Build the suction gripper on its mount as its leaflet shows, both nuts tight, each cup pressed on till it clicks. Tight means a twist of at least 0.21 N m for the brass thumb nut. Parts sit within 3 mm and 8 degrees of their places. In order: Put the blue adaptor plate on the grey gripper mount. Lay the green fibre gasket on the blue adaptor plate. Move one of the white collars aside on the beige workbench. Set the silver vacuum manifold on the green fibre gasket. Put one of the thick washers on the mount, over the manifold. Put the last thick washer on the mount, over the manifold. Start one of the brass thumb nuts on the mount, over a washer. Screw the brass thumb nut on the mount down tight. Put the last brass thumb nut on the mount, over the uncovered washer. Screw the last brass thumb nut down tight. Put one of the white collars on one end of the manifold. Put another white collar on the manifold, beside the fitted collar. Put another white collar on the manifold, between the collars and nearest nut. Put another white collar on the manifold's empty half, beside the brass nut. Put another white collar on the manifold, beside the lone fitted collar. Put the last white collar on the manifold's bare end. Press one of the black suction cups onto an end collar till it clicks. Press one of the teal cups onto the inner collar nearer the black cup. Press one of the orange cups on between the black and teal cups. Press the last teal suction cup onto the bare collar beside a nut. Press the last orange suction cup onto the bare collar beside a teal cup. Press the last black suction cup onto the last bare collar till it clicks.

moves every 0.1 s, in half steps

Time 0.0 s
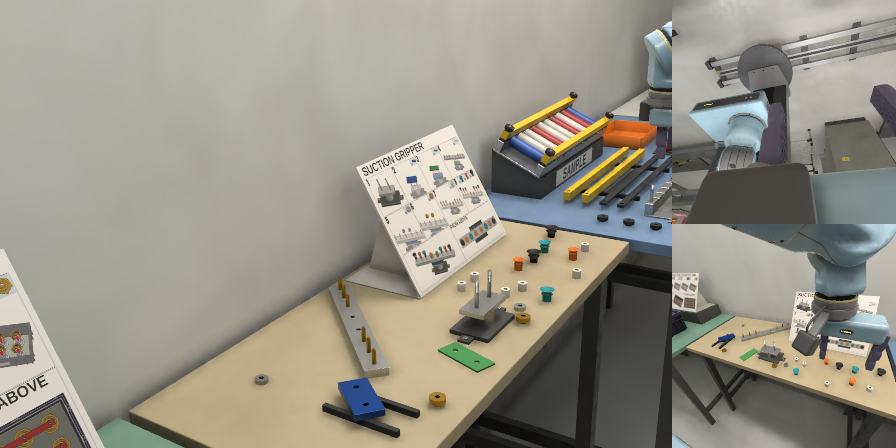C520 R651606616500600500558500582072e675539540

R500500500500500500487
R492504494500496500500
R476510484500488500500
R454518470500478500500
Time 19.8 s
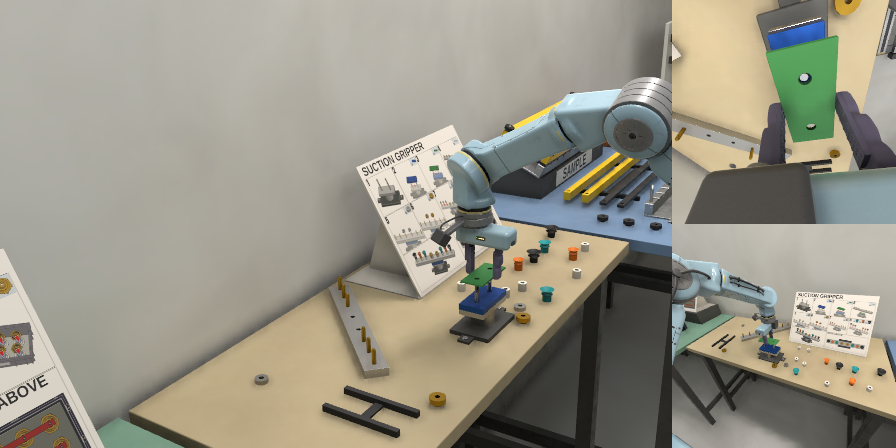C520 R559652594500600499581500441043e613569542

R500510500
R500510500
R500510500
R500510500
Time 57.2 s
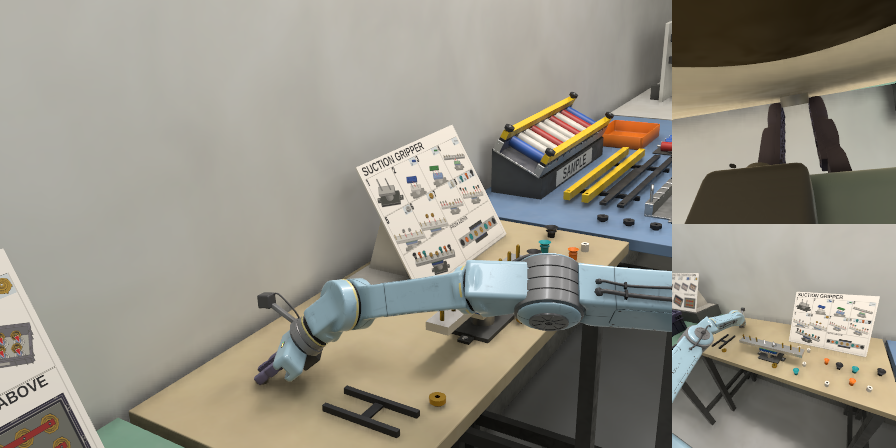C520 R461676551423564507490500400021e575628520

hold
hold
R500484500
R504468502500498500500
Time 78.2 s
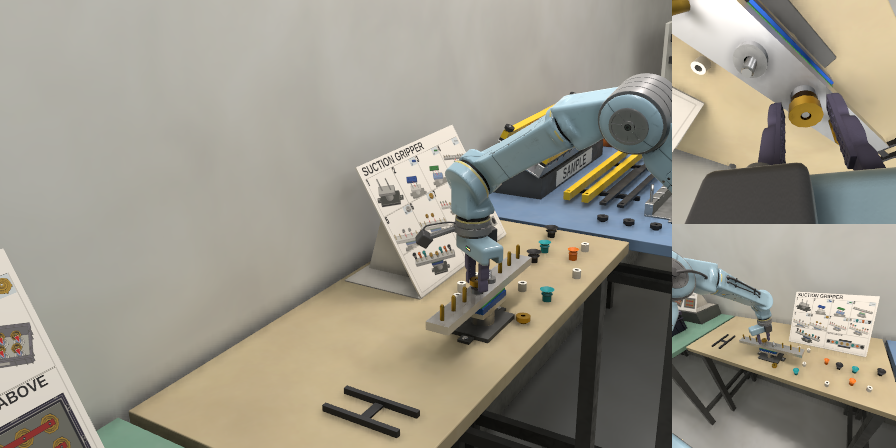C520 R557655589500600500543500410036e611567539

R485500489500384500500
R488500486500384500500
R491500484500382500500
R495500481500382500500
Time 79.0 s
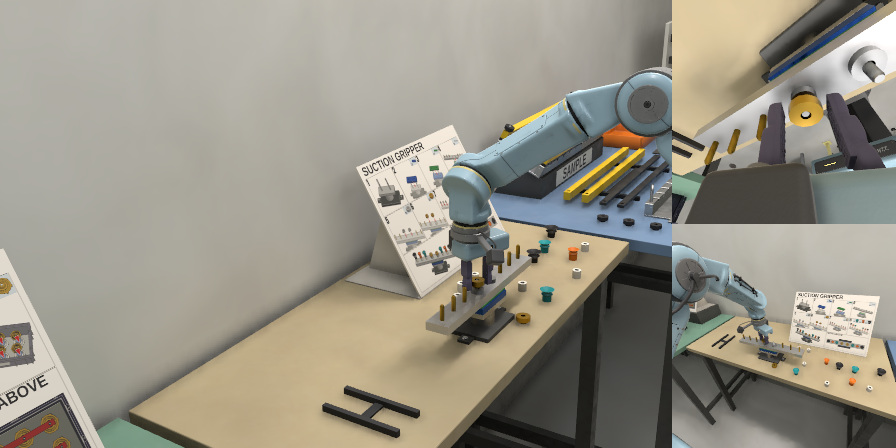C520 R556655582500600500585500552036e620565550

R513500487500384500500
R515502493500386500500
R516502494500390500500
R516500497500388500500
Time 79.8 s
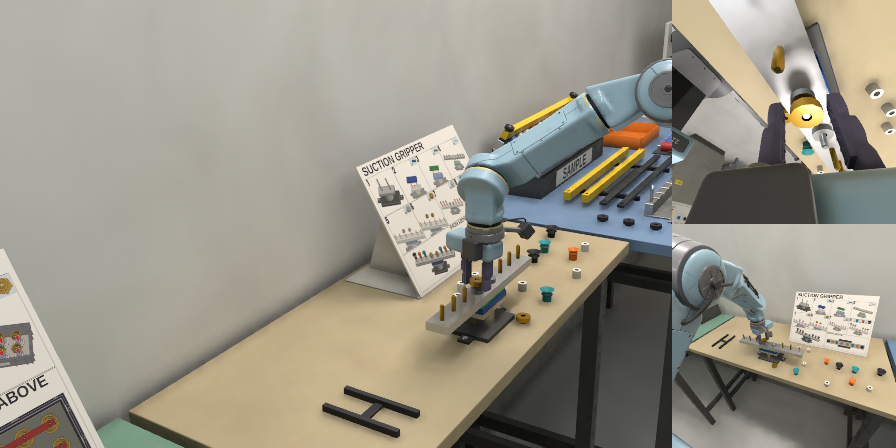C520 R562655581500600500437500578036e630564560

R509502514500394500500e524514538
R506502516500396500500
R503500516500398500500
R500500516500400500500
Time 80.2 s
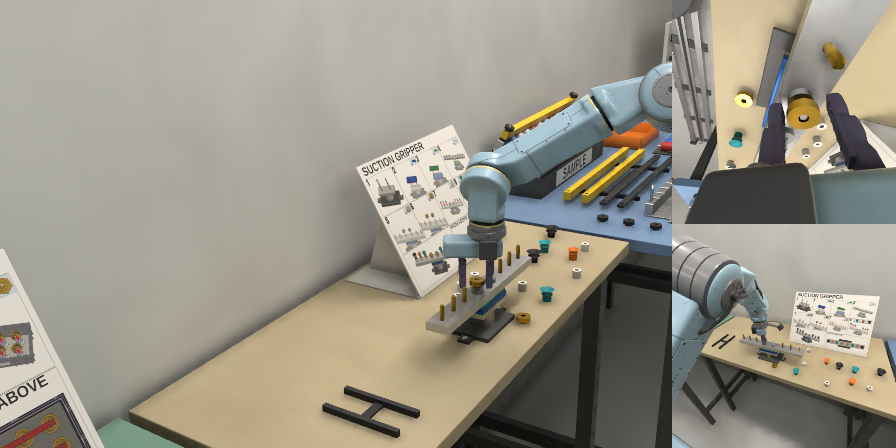C520 R563655585500600500400500500036e634567567

R499498517500404500464
R495500509500434500500
R493500501500480500500
R495502494500530500500
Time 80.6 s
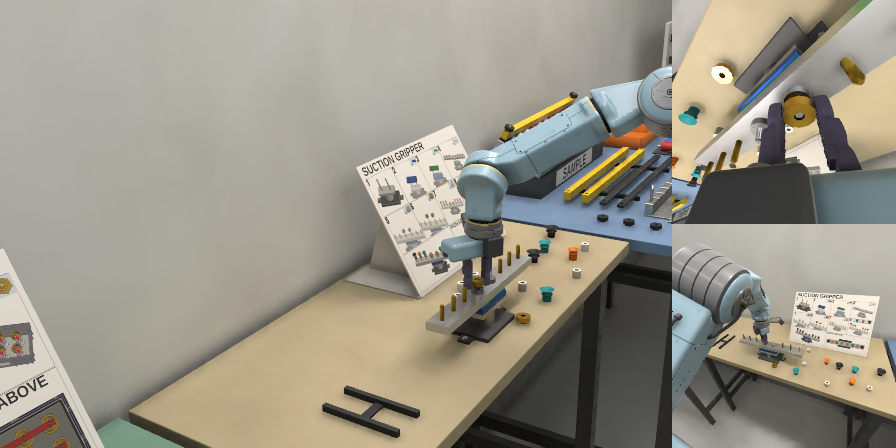C520 R562655586500600501407500463026e635570571

R501502489498576501500
R500502487498598501500
R498502488500604500500
R495502488500606500500e485490476
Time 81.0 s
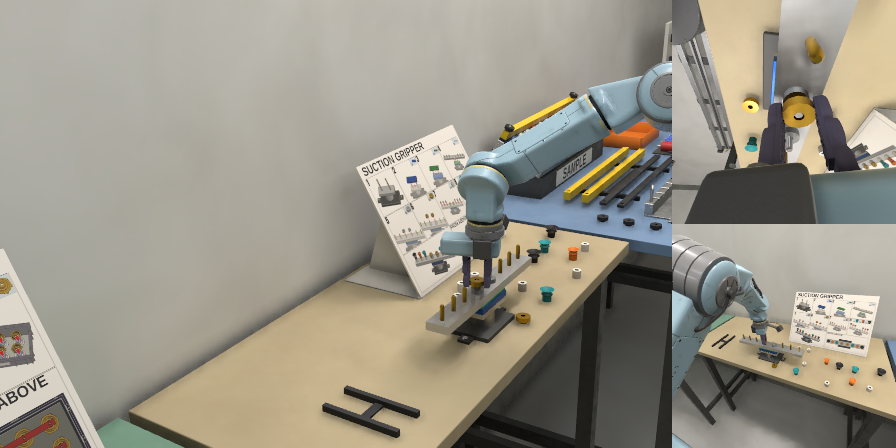C520 R562655584500600500407500538025e633567566

R494502490500606500500
R492502491500606500500
R488502492500604500500
R486502493500606500500
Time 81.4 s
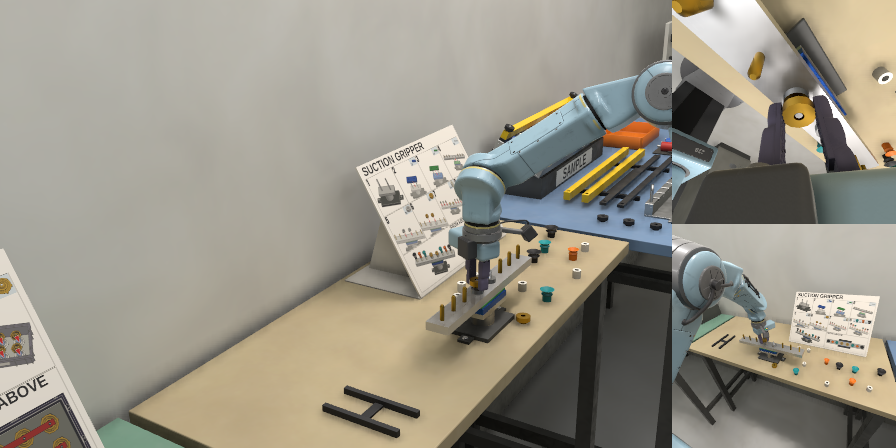C520 R561655582500600500454500589025e629565560

R486502496500606500500
R486502499500608500500
R486500502500612500500
R485500504500616500500
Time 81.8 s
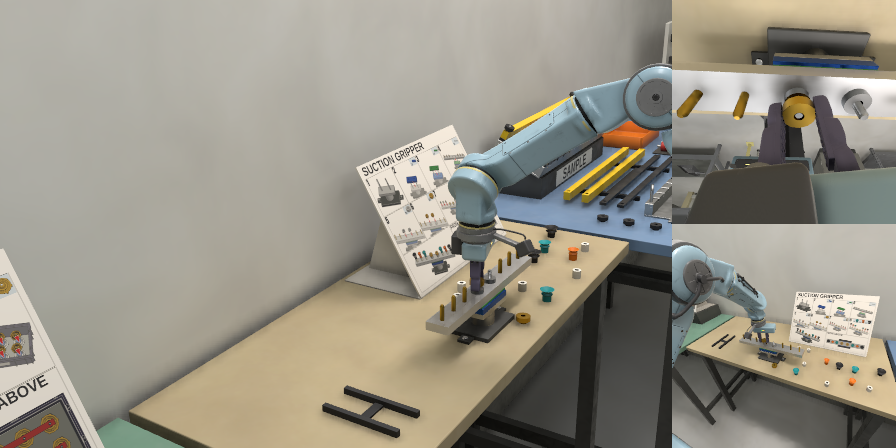C520 R558655582500600500544500590025e624564554

R487500506500614500500
R489500509500616500500
R491500511500614500500e480504483
R493500511500618500500
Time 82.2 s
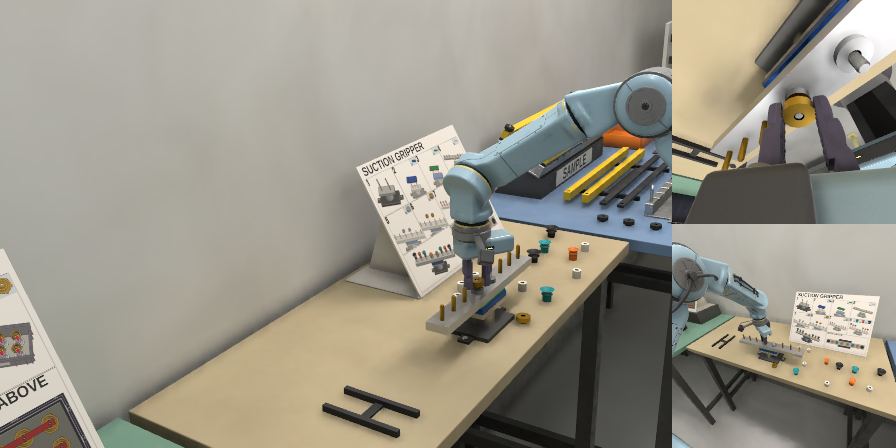C520 R556655584500600500597500523025e619565549

R497500513500614500500
R500500513500616500500
R503500513500616500500
R506502510500616500500
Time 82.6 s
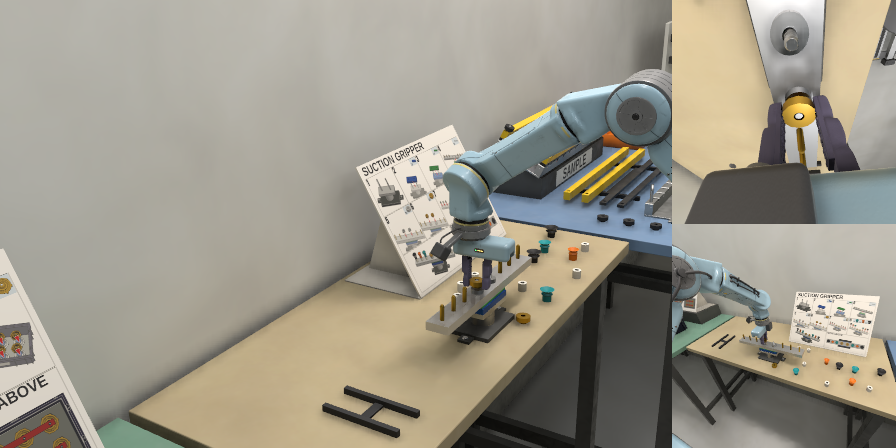C520 R557655587500600500579500439025e614565544

R508502509500614500500
R509502505500614500500
R511502504500614500500
R513502500500616500500
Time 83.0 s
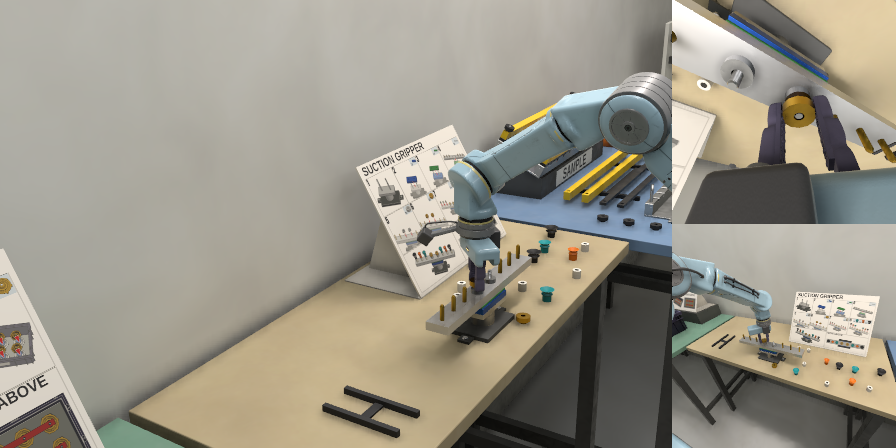C520 R559655588500600500503500400025e610566537

R513502497500614500500e486502470
R512502493500614500500e486504470
R511502491500616500500
R509502489500614500500
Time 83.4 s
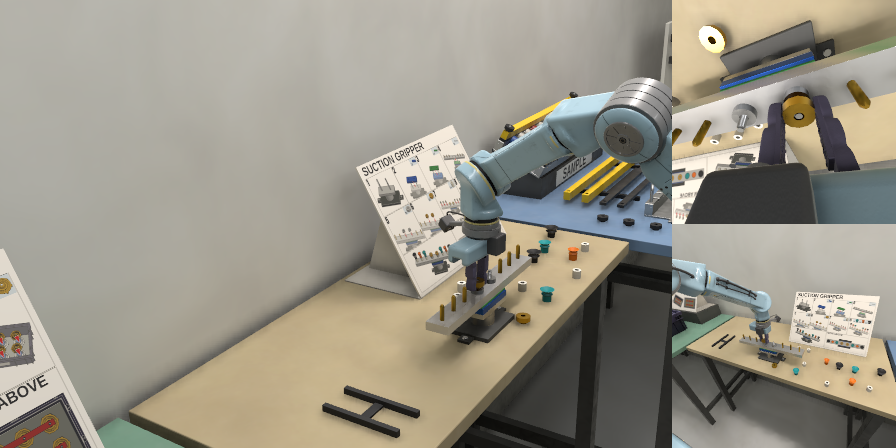C520 R561655587500600500433500426025e607567530

R505502491500576500500
R502502493500530500500
R500502497
hold
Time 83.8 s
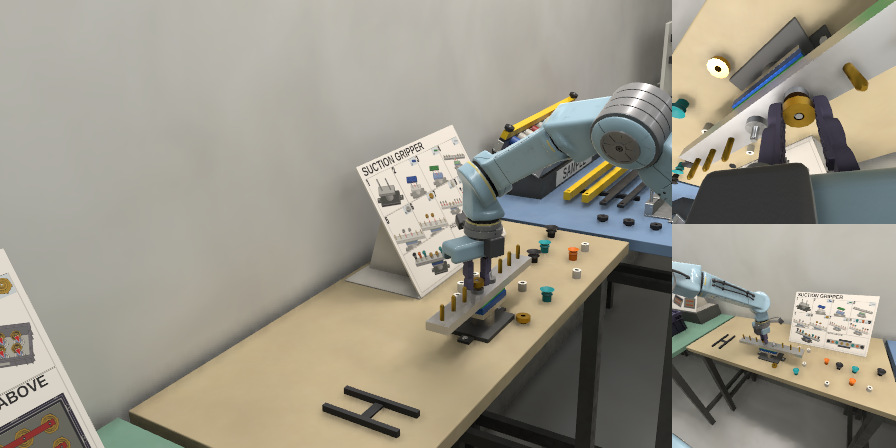C520 R562655587500600500412500453025e604568526

R500502497500498500514
R504502499500498500511
R507502502500496500500e497500497
R504500507500470500500e497504503
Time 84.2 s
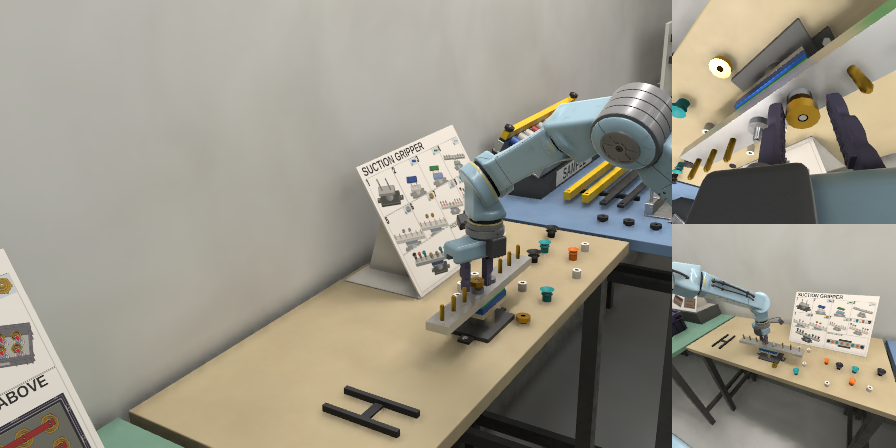C520 R563655587500600500414500449036e604568526

R495500509500436500500
R491500511500418500500
R489500509500402500500
R485500507500390500500
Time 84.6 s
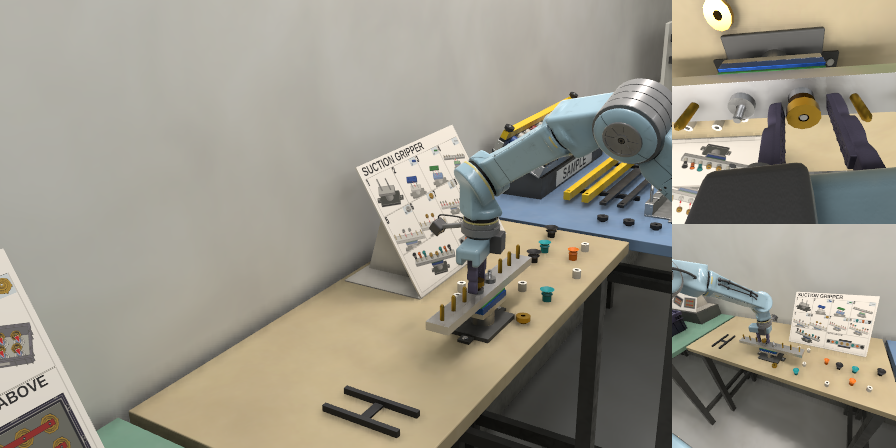C520 R561655589500600500455500411036e607568531

R483498504500384500500
R483500501500382500500
R482500497500382500500
R484502493499382498500
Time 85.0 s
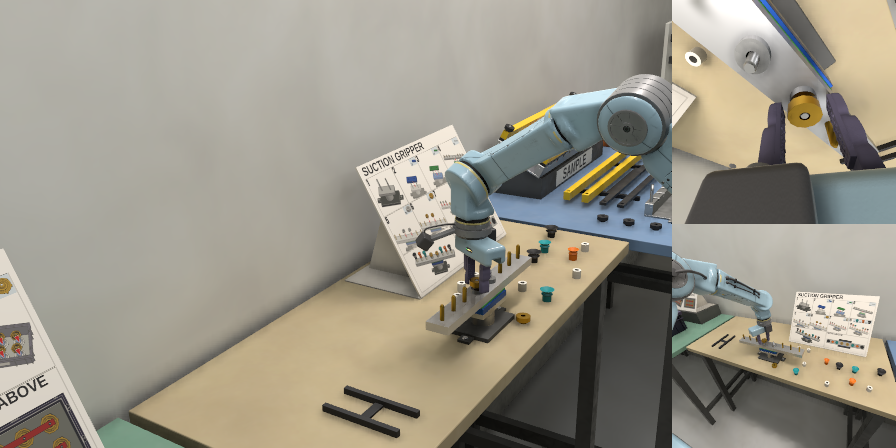C520 R557655589500600500541500409036e610567539

R487500490500384500500
R488500486500382500500
R491500484500384500500
R496502483500384500500
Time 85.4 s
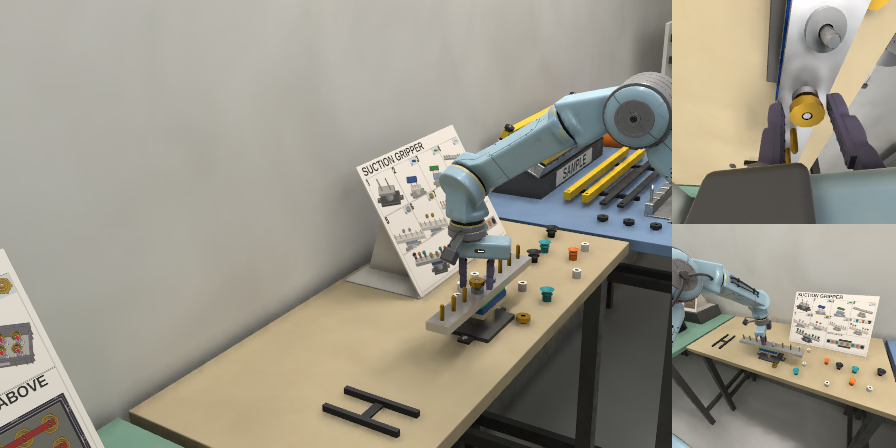C520 R555655585500600500599500486036e614566544

R501500483500382500500
R506498482500386500500
R507498484500382500500
R511500485500382500500e529492528
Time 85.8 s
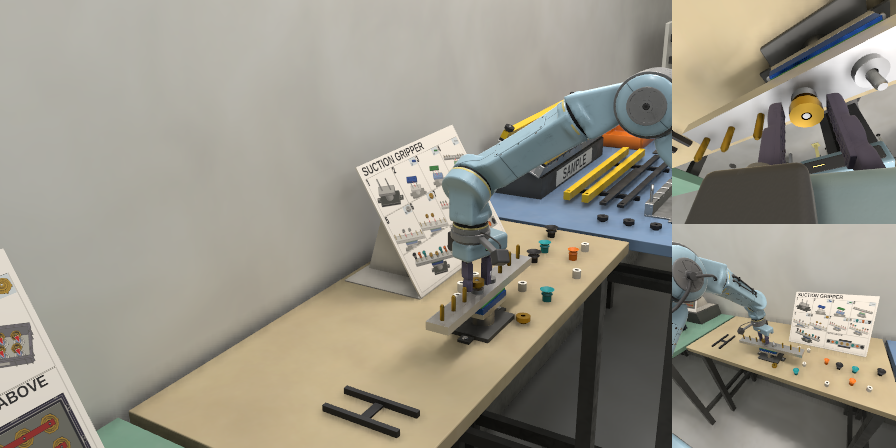C520 R556655582500600500573500568036e619565548

R512500490500386500500
R515500493500386500500
R516500497500388500500
R518500500500390500500
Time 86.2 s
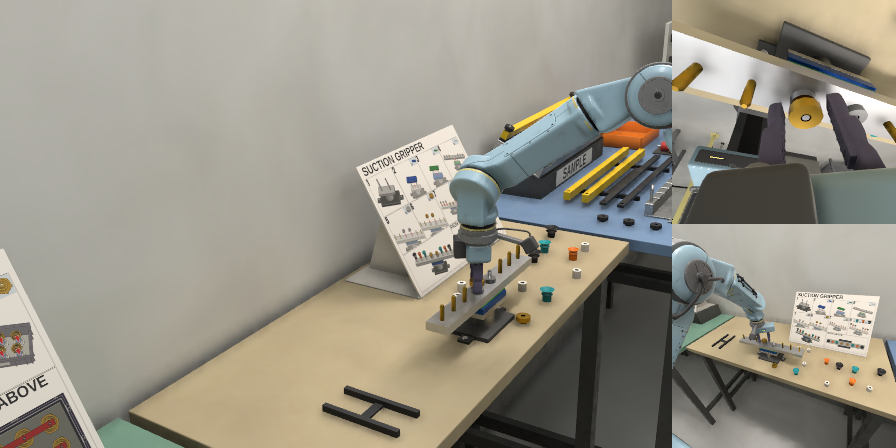C520 R559655581500600500495500600036e625564554

R518500503500392500500
R515500506500392500500
R513500510500392500500
R512500511500392500500
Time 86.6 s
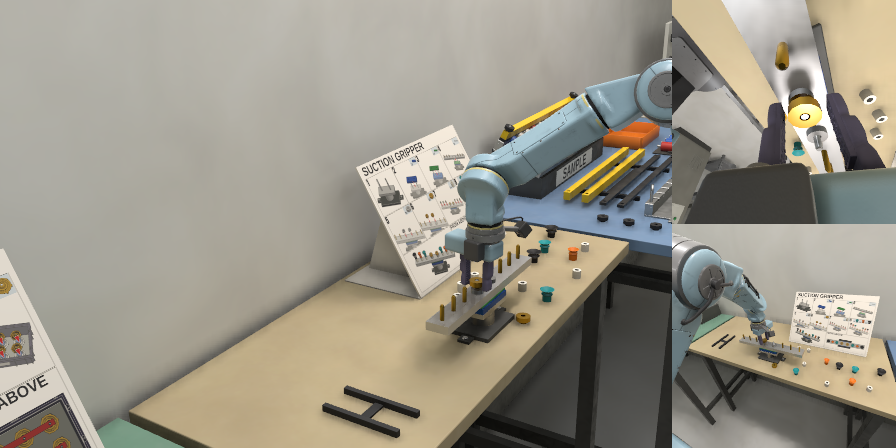C520 R563655582500600500423500564036e630564560

R509500514500396500500
R504502515498396501500
R503500516498398501500e518520537
R500500516500398500500e515522537
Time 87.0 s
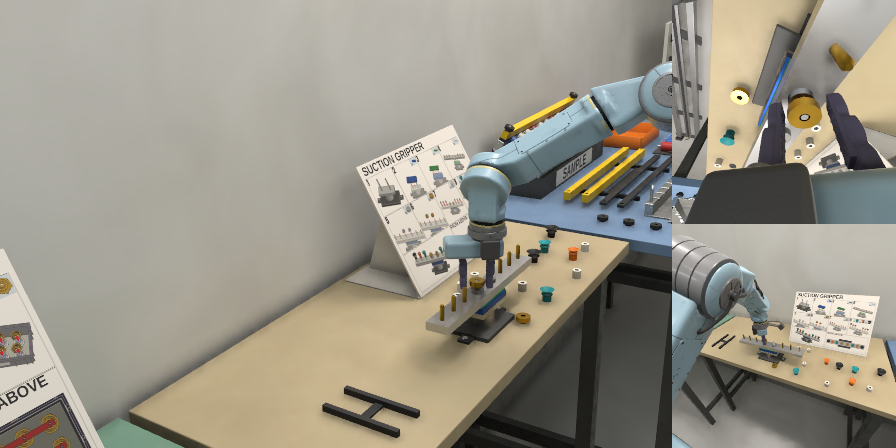C520 R564655585500600500400500501036e634567567

R497500515500400500464e519532547
R494502508500432500500e513532541
R491502502500476500500
R495500494500532500500e486488480
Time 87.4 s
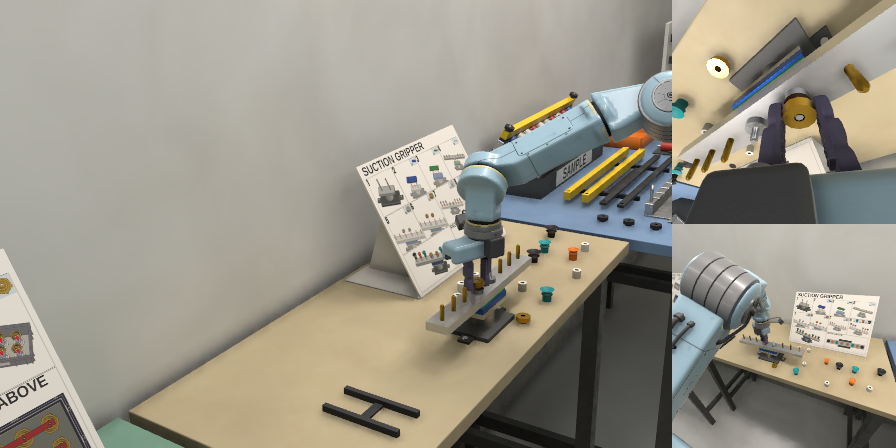C520 R562655586500600500410500456025e636572574

R501500492500578500500
R501500489500598500500
R498500488500604500500
R495500488500602500500
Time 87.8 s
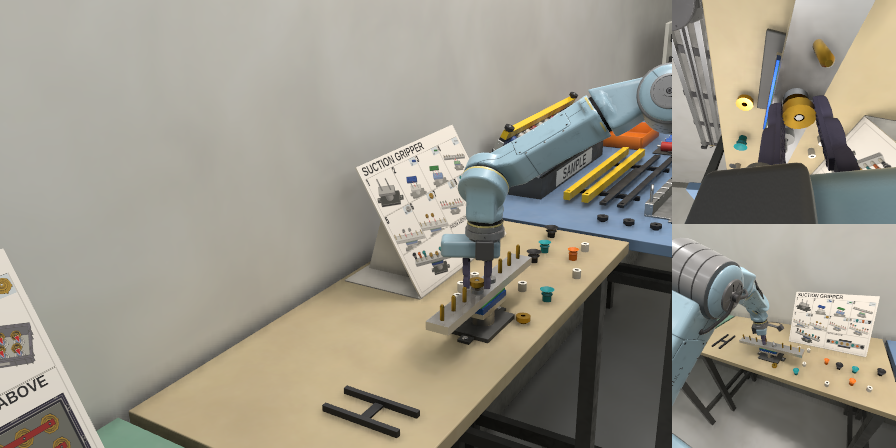C520 R562655584500600500404500527025e633568567

R494500490500604500500
R492500491500602500500
R489500491500604500500
R488500492500606500500
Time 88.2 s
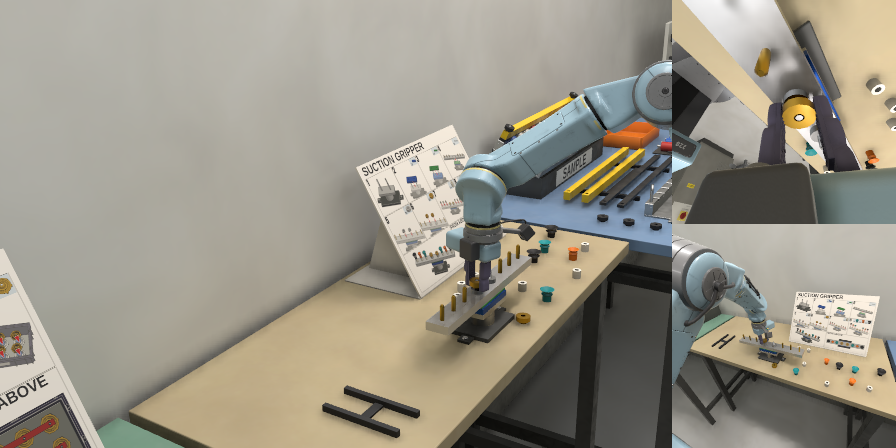C520 R561655582500600500443500582025e629565561

R488500495500608500500
R486500496500612500500
R484500500500614500500
R486500502500610500500e478502480
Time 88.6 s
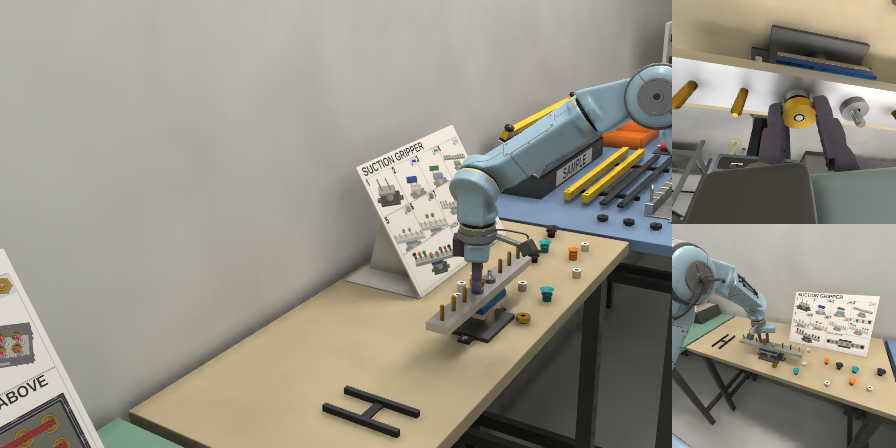C520 R558655582500600500533500594025e624564554

R487498506500612500500
R488498507500612500500
R489498509500614500500
R493498511500618500500
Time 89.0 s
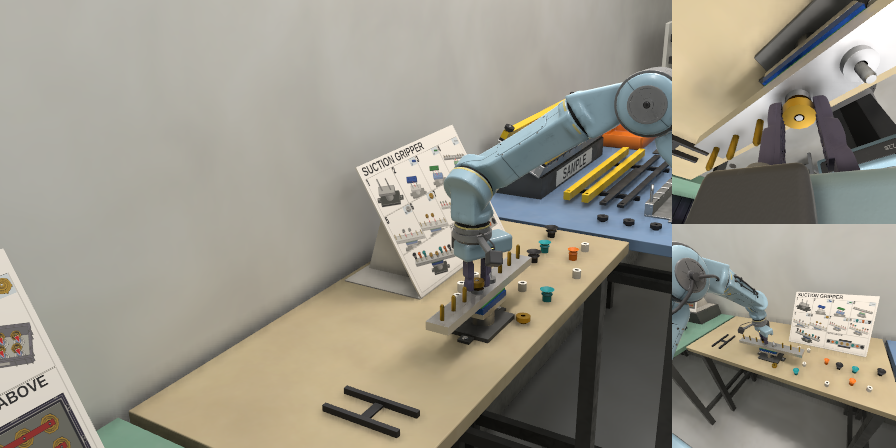C520 R556655584500600500593500536025e619565550

R495498512500618500500
R497498513500616500500
R500498513500618500500
R505498512500616500500
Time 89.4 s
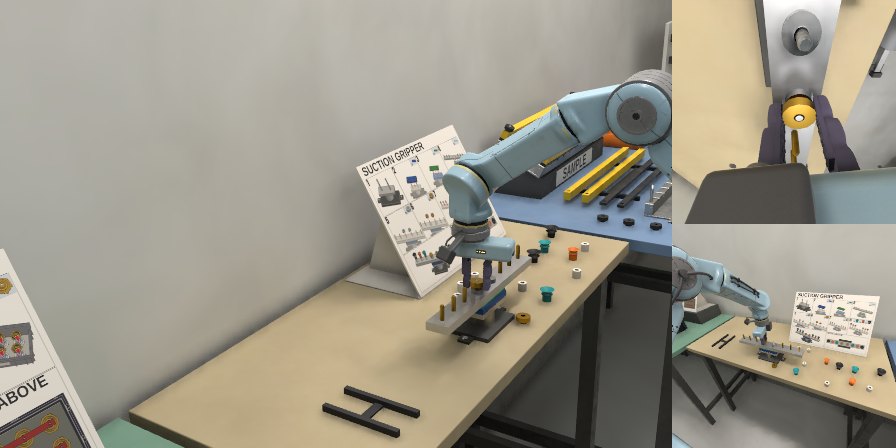C520 R557656586500600500586500450025e615566544

R506498510500618500500
R509498508500618500500
R511498507500620500500e487500475
R513498503500618500500e487500475
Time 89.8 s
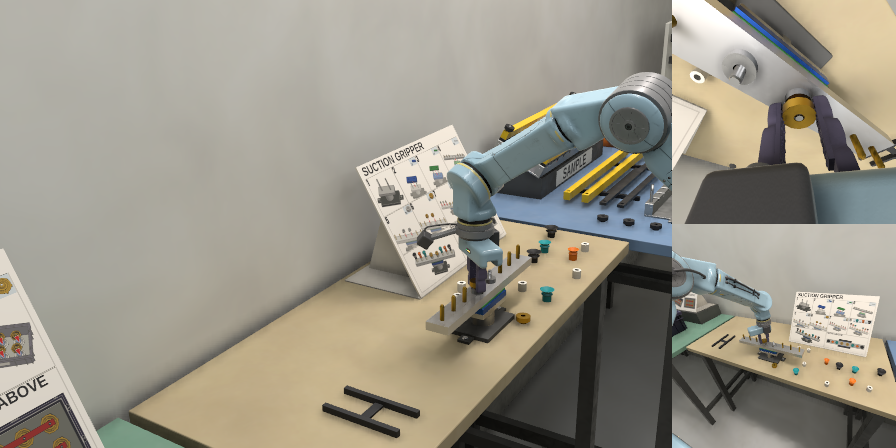C520 R559656588500600500525500403025e611566538

R513498500500616500500e484502469
R513500497500616500500e482504466
R510500494500620500500e479506463
R511500491500618500500
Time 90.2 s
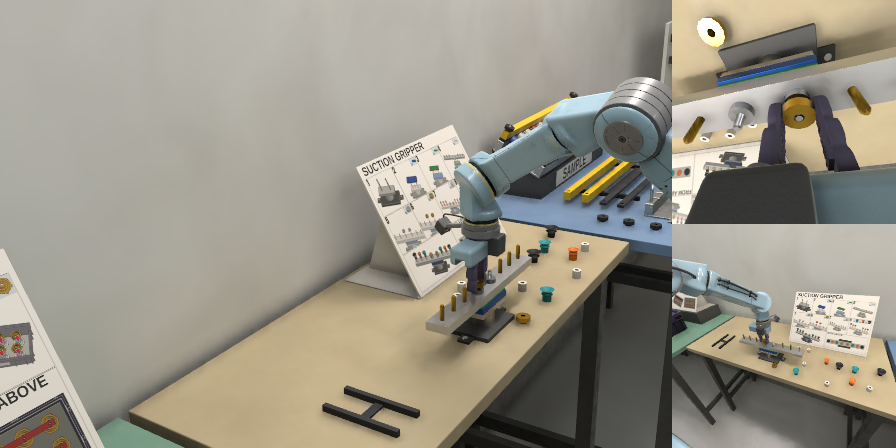C520 R561656587500600500431500428025e607567531

R506500492500594500500
R503500495500546500500
hold
hold
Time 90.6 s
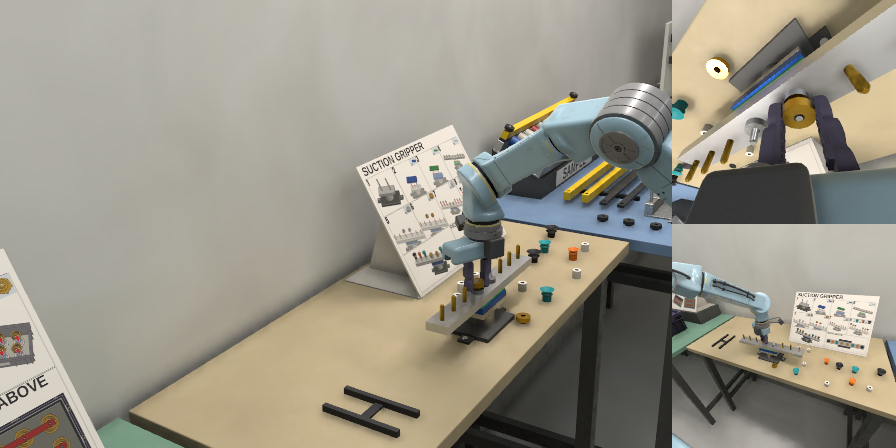C520 R562656586500600500412500453025e604568527

R504500502500500500515
R507500505500494500511e496504495
R505500509500464500500e500504503
R496500508500432500500
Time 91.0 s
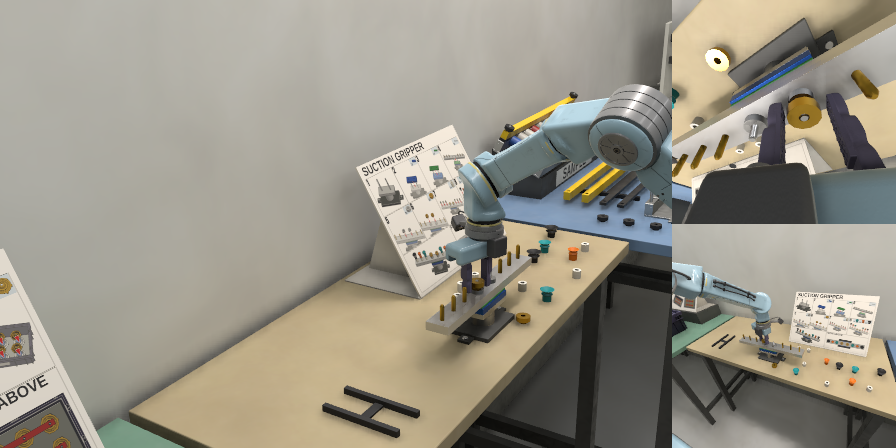C520 R563656588500600500422500437036e604569527

R491498511500414500500
R486500509500398500500
R482500507500386500500
R484498503500386500500
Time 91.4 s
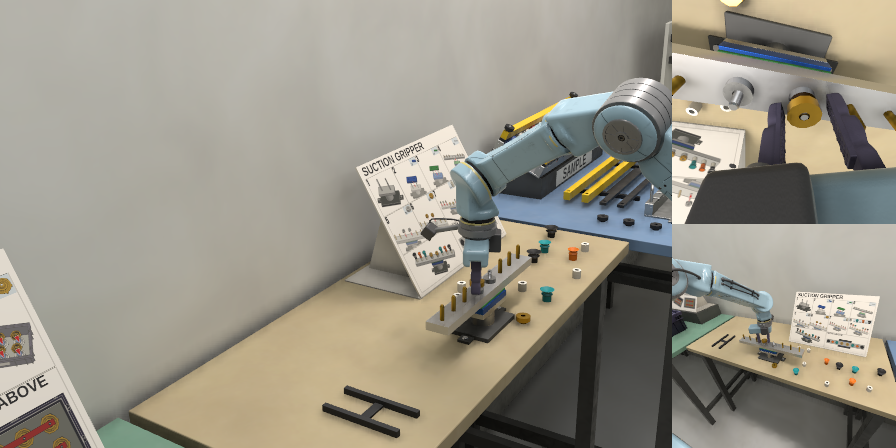C520 R560656589500600500480500402036e607568534

R484498500500386500500
R485500497500382500500
R485500494500382500500
R487500490500384500500
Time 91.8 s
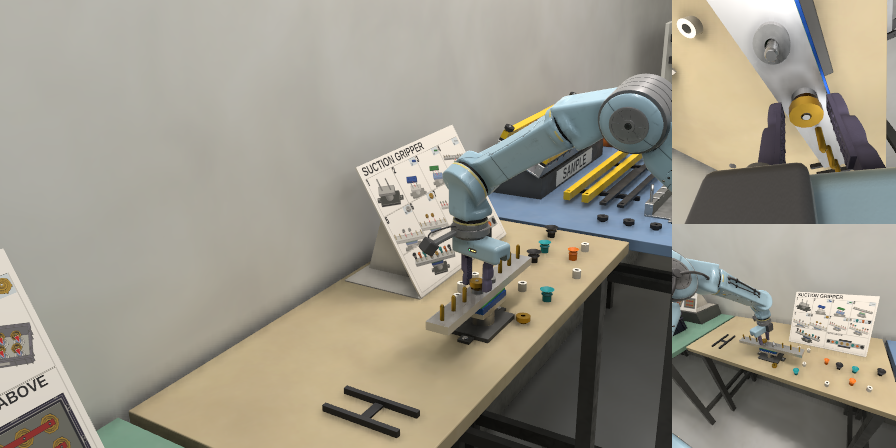C520 R556655588500600500572500431036e611567540

R490500488500386500500
R493500482500384500500
R496500480500382500500
R500500482500382500500
